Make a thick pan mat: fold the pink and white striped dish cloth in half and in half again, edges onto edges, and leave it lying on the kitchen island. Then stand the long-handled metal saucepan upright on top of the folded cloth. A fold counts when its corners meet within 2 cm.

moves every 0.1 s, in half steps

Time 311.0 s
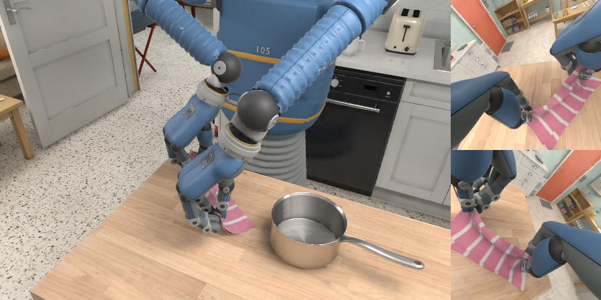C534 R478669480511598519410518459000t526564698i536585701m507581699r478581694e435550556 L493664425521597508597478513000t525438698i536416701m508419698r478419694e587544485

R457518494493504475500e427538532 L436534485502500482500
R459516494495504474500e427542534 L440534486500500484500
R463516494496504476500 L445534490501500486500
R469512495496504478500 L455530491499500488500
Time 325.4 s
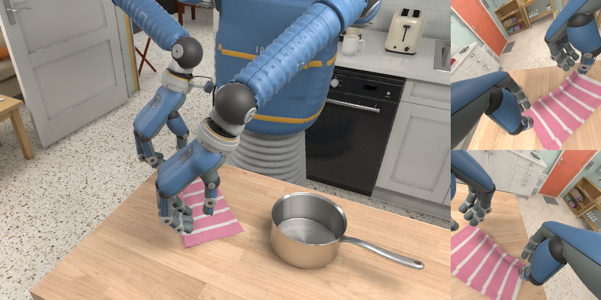C534 R464660477521597507411522461025t526549698i537600699m507600700r478601693e416548569 L485660424520598505597480514025t527450698i537400700m507399700r478399694e577547487

R589494539 L584510537
R591516539e541510466 L584524535
R586530537e540522462 L580530534
R572530533e533526466 L569526529
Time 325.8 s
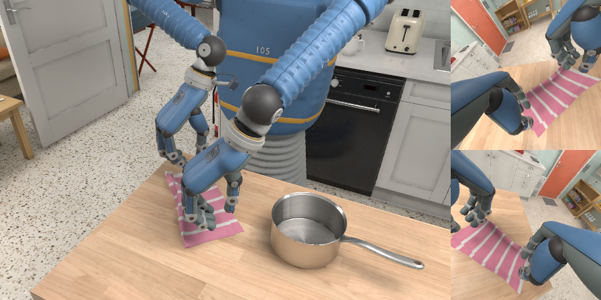C534 R477663482519598506411520460025t526549698i537600699m507600700r478601693e422546565 L498663429519598505597480514025t527450698i537400700m507399700r478399694e589539486

R555524526e525524473 L551518525
R534514517 L532510517
hold
R505500506
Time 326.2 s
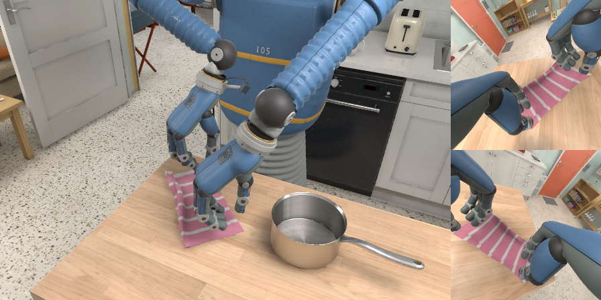C534 R483666485519598506411520460025t526549698i537600699m507600700r478601693e425548562 L503666431519598506597480513025t527450698i537400700m507399700r478399694e595537486

hold
hold
hold
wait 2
R496496504 L496494504
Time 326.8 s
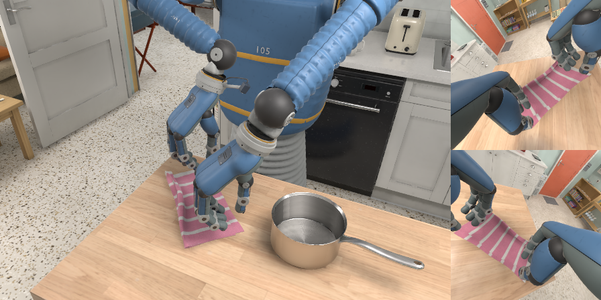C534 R483666485520598507411521460025t526549698i537600699m507600700r478601693e425548562 L503666431520598506597480513025t527450698i537400700m507399700r478399694e595538486

hold
hold
hold
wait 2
R502504504 L504504504
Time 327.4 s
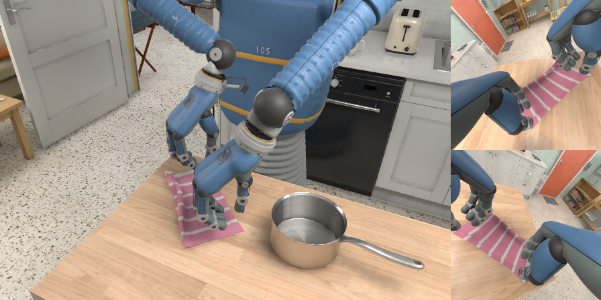C534 R483666485520598507411521460025t526549698i537600699m507600700r478601693e425548562 L503665431520598506597480513025t527450698i537400700m507399700r478399694e594537486

R509512505 L510512503
R513522509 L516522502
R519528508 L520528500
R519532508 L520532498
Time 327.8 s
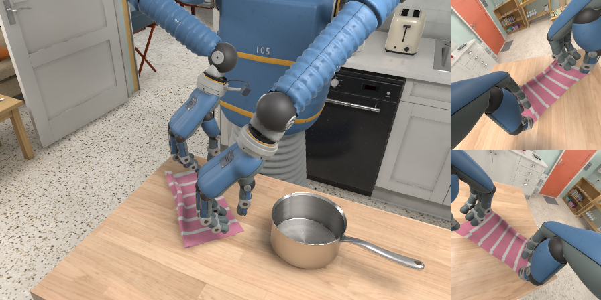C534 R484668485520598507411521460025t526549698i537600699m507600700r478601693e426549561 L504668431520598506597479513025t527450698i537400700m507399700r478399694e595539485

R517534508 L518534500
R509530507e512532483 L514530501
R503524506e505530487 L506524503
R500514504 L502512504500498500500e497534488
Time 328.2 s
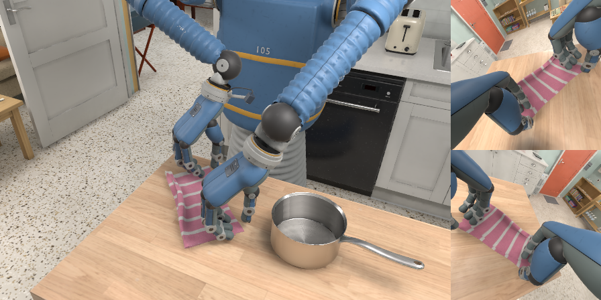C534 R487673486520598507411521460025t526549698i537600699m507600700r478601693e428552559 L507674430520598506597480513025t527450698i537400700m507399700r478399694e597542484

L498504504e495530490
Le495526492
hold
hold
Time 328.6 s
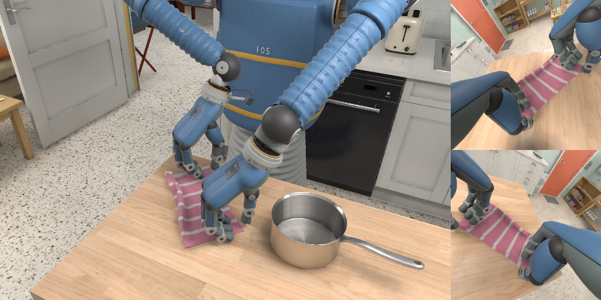C534 R487675486520598507411521460025t526549698i537600699m507600700r478601693e427553559 L507675430520598507597480514025t527450698i537400700m507399700r478399694e597543483

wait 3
L500498504
hold
R500498502 Lm499501500
hold
R500500504
L500498502
hold
Lm500499500
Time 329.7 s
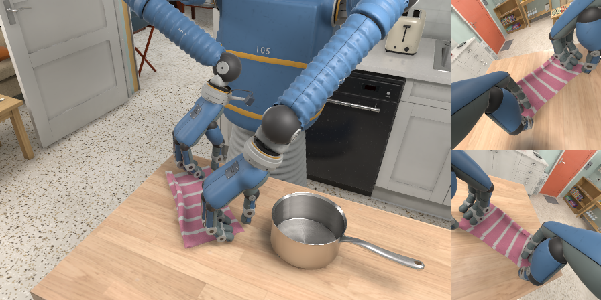C534 R487675486520598506411521460025t526549698i537600699m507600700r478601693e428553559 L507675430520598507597480514024t527450698i537400700m506400700r478399694e597543483

hold
Ri501501501 Li499500500m501499500
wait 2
Li500499500m500499500
R500500502500500500500 L500498504
R502498504i500502500 L503498506
R506498503 L505498508
R509498505i499502500 L509496507i501499501
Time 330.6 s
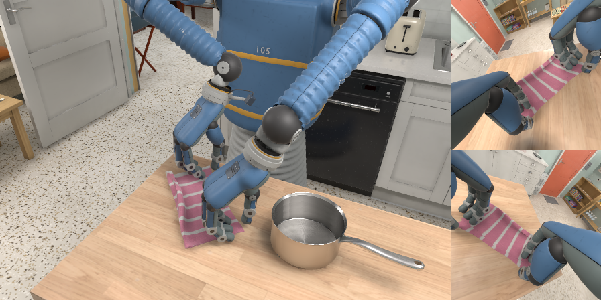C534 R487675486520598506411521460025t526549698i537600700m507600700r478601693e428553559 L508675431519598506597480514025t527450698i536400699m507399699r478399694e598543483

R509496505 L509496509
R509496507 L509496509
R509496507 L509496509
R509498507 L509496507
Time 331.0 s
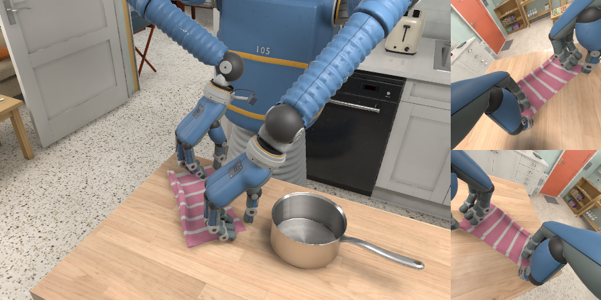C534 R489675487520598506411521460026t526549698i537601700m507600700r478601693e429553558 L509675431519598506597480514025t527450698i537399700m507399699r478399694e599542483

R507498505 L509496507
L505496506
R502498504
Ri501500500 Li500500499
Ri501499500
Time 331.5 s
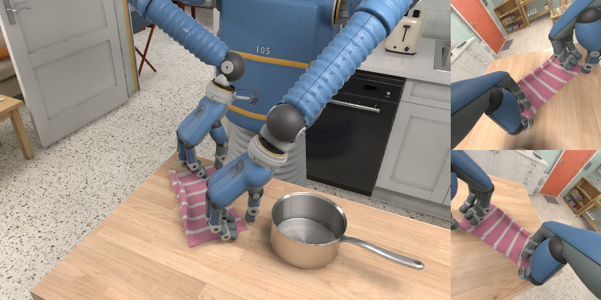C534 R490675487520598506411521460026t526549698i537601700m507600700r478601693e429553558 L510675432520598507597480514025t527450698i537400700m507399699r478399694e600541483

hold
hold
R500488502t500504500i500496500m500497500r500497500 L500482502t500497500i500503500m500504500r500503500
R498480504498500502500t501506498i499497499m500498499r500494500 L498472502498498502500
R496476504497498508500t500502500i500498500m500497500r500498500 L496470500495488509500t500499500i500499500m500499500r500504500
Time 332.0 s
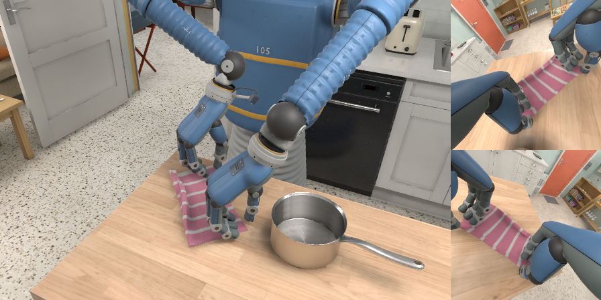C534 R489674487519598506411520460018t527554697i537597699m507598699r478597694e429552558 L510673431519598506597480514020t527448698i537402699m507403699r478402694e600541484

R493476507493496515500t500506498i500497499m500498499r500495500 L492478501492474515500t500494499i500501500m500500499r500505500
R489484509492492523500t501513497i500492498m500496499 L490490499488464521500t500499500m500501500r500501500
R487492509489490527500t500499500i499500500m499500500r500498500e540488482 L488494499489460525500t500496499m500502500r500499500
R487504509491490529500t500502500i500498500m500498500r500504500e544498477 L488500499489460525500t500491498i499505499m500503500
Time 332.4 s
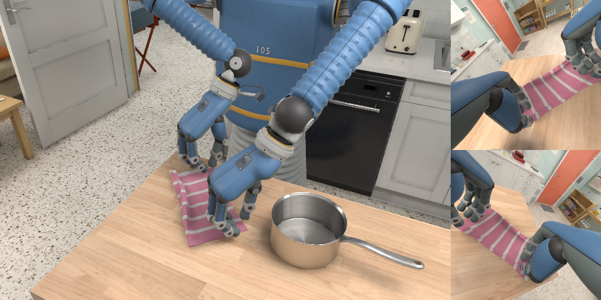C534 R487672488508600502411508456010t527559696i537594699m507596699r478594694e434548557 L508672431507600503594492533016t527444697i537403699m507403699r478403694e603534486

R487512509491492525500t499492503i500505502m500502501r500504500 L488506499488464523500t499502500i500501500m500500501
R491516507494496517500 L492514501492474515500
R492518505i500503501 L494520503i500498501m500499500
Rt500498500
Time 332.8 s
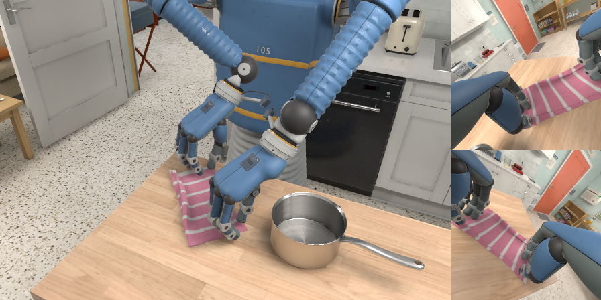C534 R485674488499600499412498453017t526554698i537597700m507597699r478598694e439548554 L506674430498600499589502546017t526446697i537403699m507403700r478403694e603531487

L498508502
hold
hold
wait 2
R498500504 L498498504
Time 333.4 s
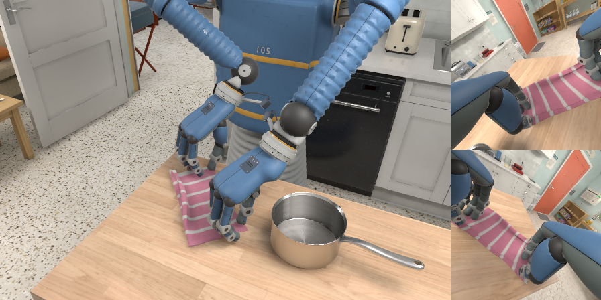C534 R485675488498600499412498453018t526553698i537597700m507597699r478598694e439548554 L506675430498600499589502546018t526447698i537403700m507403699r478403694e602532487

L498500504
R498504504 L498502504
R500504502 L498504504
R500506502 L498504502
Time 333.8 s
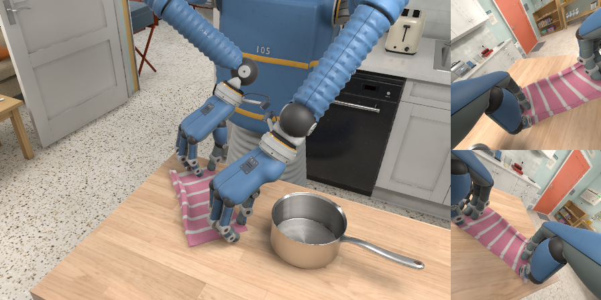C534 R485676488498600499411498454018t526553698i537597700m507597699r478598694e439549554 L506676430498600499589502546018t526447698i537403700m507403699r478403694e602533487

R500504502 L498504502
R500504502 L498504502
R498504504
L500504504t501500501
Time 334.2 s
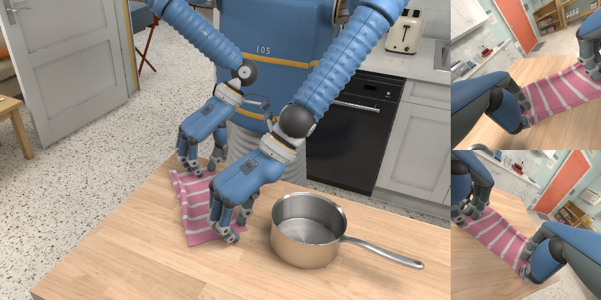C534 R485676488498600499411498454018t526553698i537597700m507597699r478598694e440549554 L506676430498600499589502546018t526447698i537403700m507403699r478403694e602533486

hold
hold
Rt501499501 L500504504
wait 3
Ri500500499
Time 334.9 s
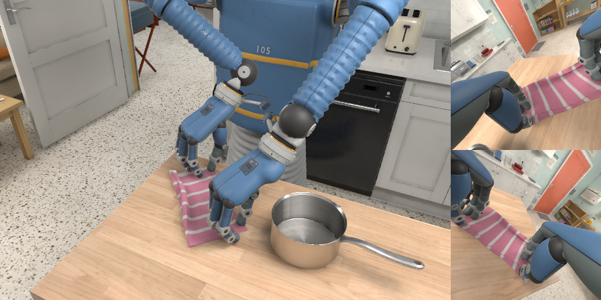C534 R485676488499600499411498453018t526553698i537597700m507597699r478598694e439549554 L506676430499600499589501546018t527447698i537403700m507403699r478403694e602533486

R498504502502500500500 L498504504500500498500t500501499
R496504502502500496500 L496504504502500496500
R496504500503500494500t501498500 L496504502503500494500
R494504503503500492500i500500501 L496502502505500491500
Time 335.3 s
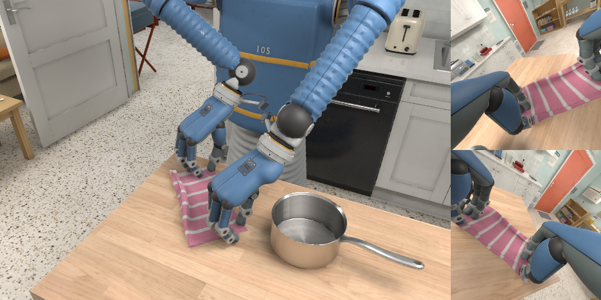C534 R485676488501600501412501453018t526553698i537596699m507597699r478598694e438549554 L506676430501600500589499546018t527448697i537404699m507403699r478403694e600533487

R496502502 Lt500499500i500501500r500505500
Lt500495499i500502499m500501500
Rt500501500i500502501m500501501 Lt501491498i500504499
Lm500501500
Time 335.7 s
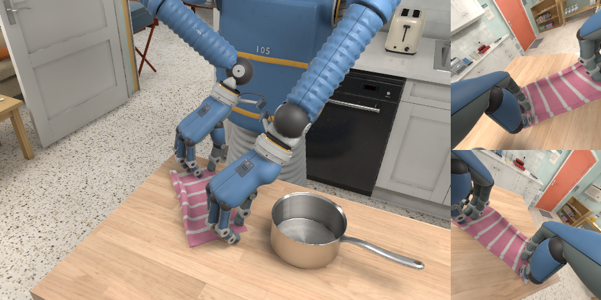C534 R485676488503600501412503453018t527552698i537595699m507596699r478598694e436549555 L505677430503600502589497546010t527442696i537407698m507405699r478408694e598533487

Ri500503501 Lt500504501i500496501m500498501r500495500
R500504504m500501501 L501502506t499507502i500494502
Li500493502m499497502
Ri501503501
Li501495501
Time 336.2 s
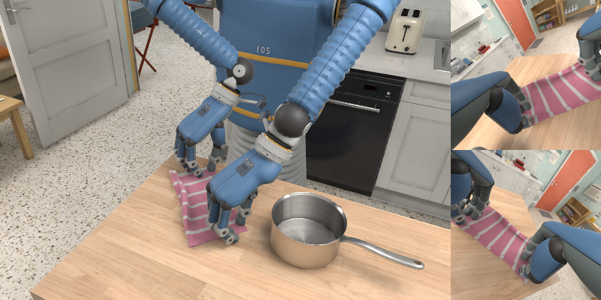C534 R485676488502600501412503453018t527553698i537596700m507596700r478598694e437549555 L505676430503600502589497546017t526447698i537404700m507404699r478403694e598533487

Li501495501
Ri500504500
Rm500502501 Lm500497501
R500504504500500500500 L503506506500500500500
R503504506498500504500 L503506506498500504500
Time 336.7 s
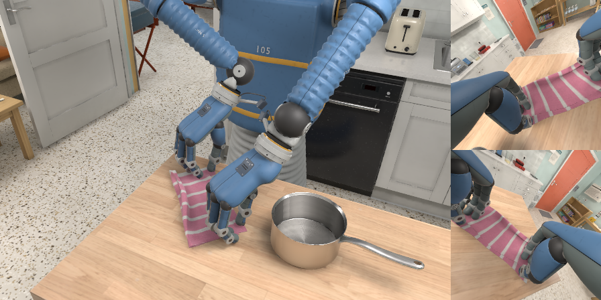C534 R485676488502600501412503453019t527553698i537598699m507596699r478598694e437549555 L505676430503600502589497546019t526447698i537403700m507403699r478403694e598533487

Ri500502501 L505504506496500504500i500497501
Lm500498501
Ri500501501
R499506506500500500500t499500500 L500504504500500500500i500498501
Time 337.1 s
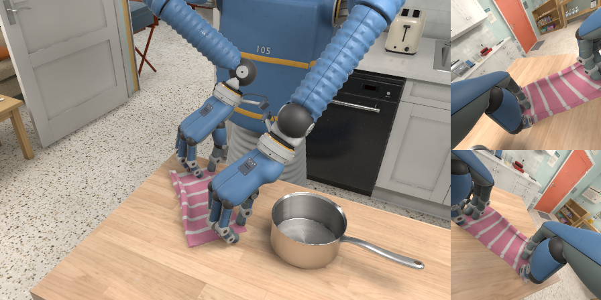C534 R485676488500600500411500453019t527553698i537598700m507597700r478598694e438549554 L506676430500600500589500546019t526447698i537402700m507402700r478403694e600533487

Li500499501
R498504504
Ri500501501m500502501
hold
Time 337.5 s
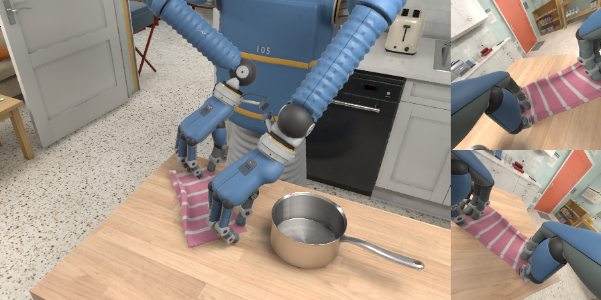C534 R485676488500600500412500453019t526553698i537598700m507597700r478598694e439549554 L506676430499600500589501546019t526447698i537403700m507402700r478403694e601533487

Ri500501500
R501504506i500501500 Li500499500
hold
Lm500499500
hold
R501504506500500500500 L503504506500500500500
R501504506500500502500 Lm501500501
hold
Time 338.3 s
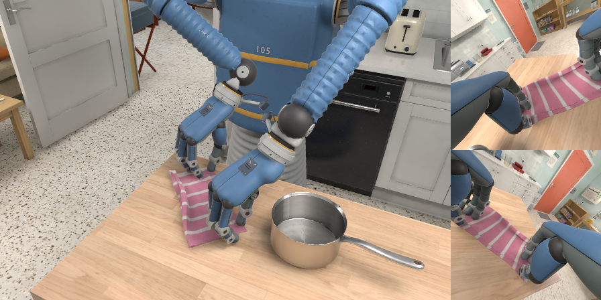C534 R485676488500600500411499453019t526553698i537597700m507597700r478598694e439549554 L506676430499600500589501546019t526447698i537403700m507402699r478403694e601533486

L503504506500500500500t500500501
R498504504500500500500i500500499 L501504506
Lm499500500
Rm500501500 Li499500500
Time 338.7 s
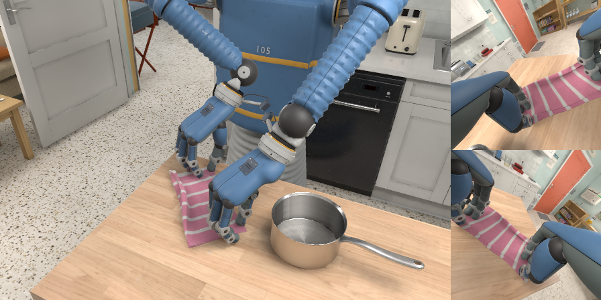C534 R485676488499600499412499453018t526553698i537597699m507597700r478598694e440549554 L506676430499600499589501546018t527447698i537402700m508403700r478403694e601533486

Lt500501500
Ri500499500
Rt500499500
Lt500501500i501501499
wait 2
Lt500501500
L503504506t500495500i500503501m500505500r500505500
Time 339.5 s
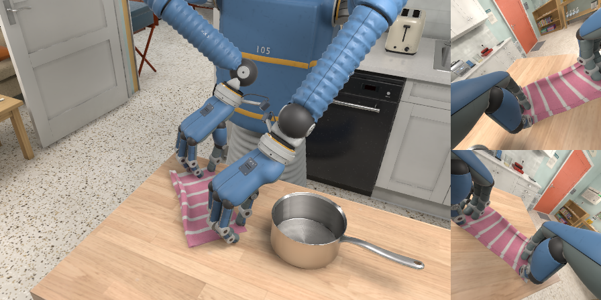C534 R485676488499600499412499453018t526553698i537597699m507597699r478598694e439549554 L506676430499600500589501546018t526447698i537403699m507403700r478403694e601533486

L505504508
L509504509t500494500i500504500m500505500r500505500
Rm500500501 L511504511t500495498i500504499m500502499r500506500
Lt501484495i499510497m500505498r500506500
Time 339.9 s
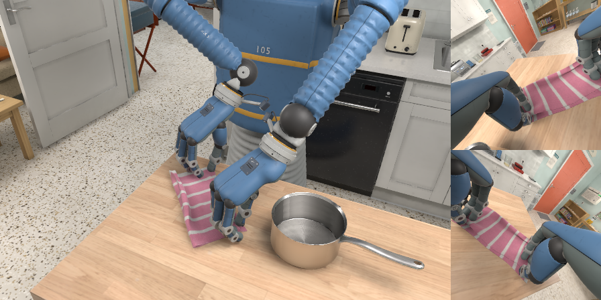C534 R485676488499600500412499453018t526553698i537597699m507597700r478598694e439549554 L507677430499600500589501546004t527439697i537409699m507409699r478411694e602533487

Rt501499501 Lt503476491i499514495m501507497
R501504506 L503502506t502482493i500510496
Lt502486495i500508497m500502499
Lt501489496
Lt501491497i499507498
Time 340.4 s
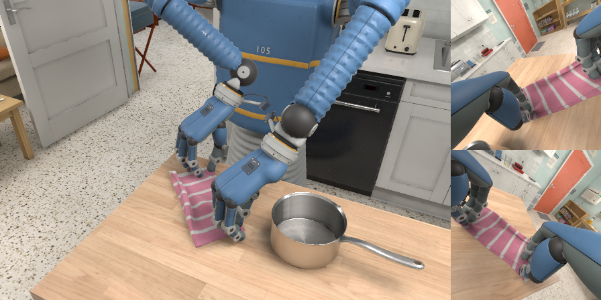C534 R485676488499600499412499453018t527553698i537596699m507597700r478598694e439549554 L507677431499600500589501546000t527433695i536411699m507414698r478413694e603533486

Lt501492498m500499501
Rm500501500 Lt501493498i500506498
L500500504t501494499r500501500
Rt500498500 L500490504t501496499i500505499
L500480504t501498499i500504499
L500468504t500499500i500503500m500499501r500501500
L500462504t500501500i500502500
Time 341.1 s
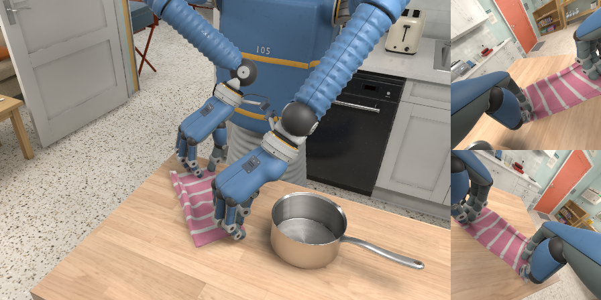C534 R485676488499600500412499453018t526553698i537596699m507597700r478598694e439549554 L507676431499600500589501546000t527434696i537412699m507413698r478414694e603531487

L500470504t500501501i500501500m500499501
Rm499501500 L500480504t500501501r500501500
Lt500502501
Lr500501500
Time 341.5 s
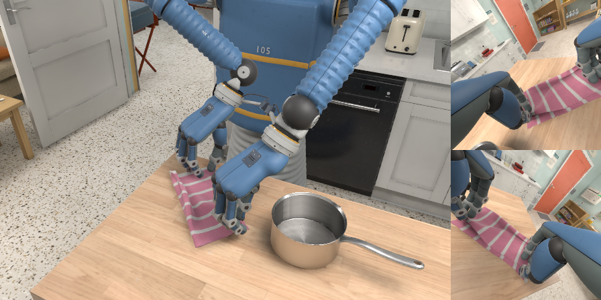C534 R485676488499600499412499453018t526553698i537596699m507597699r478598694e439549554 L508671431499600500589501546000t526435697i537413699m507412699r478415694e603529488

Lt500504501i500498501m500498501r500494500
Lt500504501
R498500504t500487500i500510500m501510500r500509500 L498492504t500510500i500491500m500491500r500489500
R498492504t500478500i500520500m501519500r500513500 L498484504t500517500i500483500m500485499r501489499
